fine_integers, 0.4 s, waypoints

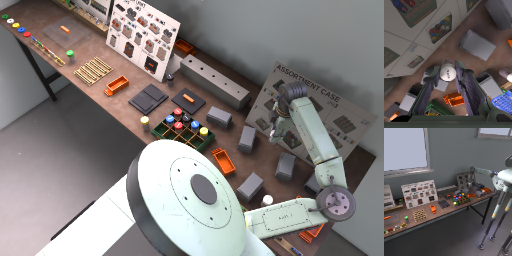R 699 63 133, 0 0 -100, -69 -72 0, 32. Base. Camera 0 -131 1143, 41 37 -83, 67 -74 0
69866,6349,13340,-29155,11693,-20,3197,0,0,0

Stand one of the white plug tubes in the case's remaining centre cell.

68245,8832,15429,-29160,11695,7,2645,-1,6,1
